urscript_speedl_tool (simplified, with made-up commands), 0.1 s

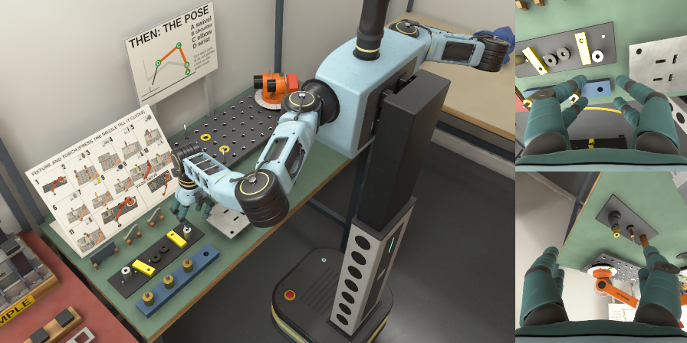R 409 945 1469, -50 87 6, -12 0 -99, 112, tips 19 -66 131, 19 66 131, -19 66 131, -19 -66 131. L -190 994 823, -4 100 -3, 79 5 61, 38, tips 19 27 131, 19 -27 131, -19 -28 131, -19 28 131. Base. Camera 1987, 0 70 71, 100 1 0

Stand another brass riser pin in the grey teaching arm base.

right: speedl(in_tool([0.000, 0.000, 0.000, 0.00, 0.00, 0.00]), a=5)
right: rq_move(0)
right: set_thumb([0.000, 0.000, 0.000])
right: set_index([0.000, 0.000, 0.000])
right: set_middle([0.000, 0.000, 0.000])
right: set_ring([0.000, 0.000, 0.000])
left: speedl(in_tool([-0.169, -0.184, 0.018, -0.04, -0.04, -0.98]), a=5)
left: rq_move(168)
left: set_thumb([0.000, 0.000, 0.000])
left: set_index([0.000, 0.000, 0.000])
left: set_middle([0.000, 0.000, 0.000])
left: set_ring([0.000, 0.000, 0.000])
set_base([0.000, 0.000, 0.00])
